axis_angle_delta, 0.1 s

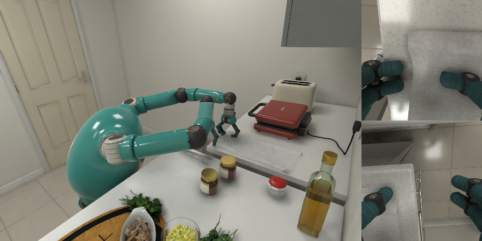R 513 -7 17, 0 2 -100, -70 71 1, 72, tips 0 -45 145, 12 44 146, -12 44 146. L 651 53 0, -1 1 -100, 71 -71 -1, 39, tips 0 29 129, 12 -28 131, -12 -27 130. Camera 304 -970 614, 6 90 -43, 99 -10 -7

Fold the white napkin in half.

right position: 0.0 0.0 -0.1; rotation: 0.02 0.95 -0.31 0.2; gripper: 7.1; thumb: 0.0 0.0 0.1; index: 0.0 0.0 0.0; middle: 0.0 0.0 0.0
left position: 0.0 0.0 -0.1; rotation: 0.72 0.68 0.13 0.1; gripper: 4.0; thumb: 0.0 0.1 0.1; index: 0.0 0.0 0.0; middle: 0.0 0.0 0.0
